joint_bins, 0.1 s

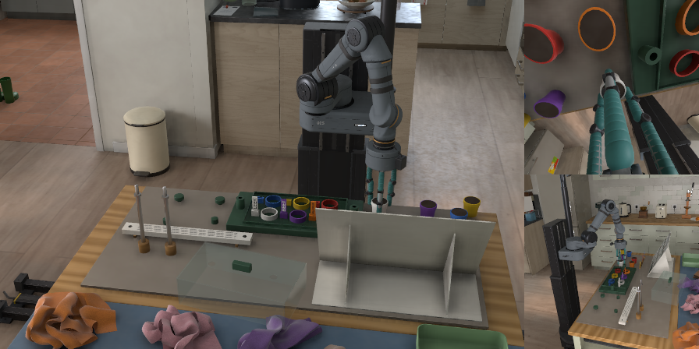R joints 12 -62 34 130 -4 18 14, 399 186 55, 0 0 -100, 50 -86 0, 49. Torso joints 831. Base. Camera 2207 186 1141, -86 -17 -48, -19 98 -2

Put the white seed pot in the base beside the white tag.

127 130 117 128 124 141 124 91 128 128 128 128
